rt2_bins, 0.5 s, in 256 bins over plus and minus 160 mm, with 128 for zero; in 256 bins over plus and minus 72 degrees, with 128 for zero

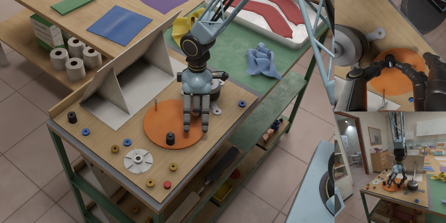R 580 -235 68, -7 5 -100, -46 88 8, 20, tips 0 -23 175, 30 94 176, 0 20 177, -30 94 176. Camera 212 578 1102, 33 -55 -77, -86 -51 0

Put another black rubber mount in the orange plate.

0 128 128 121 128 128 128 244 128 118 132 128 127 129 128 142 134 128 127 128
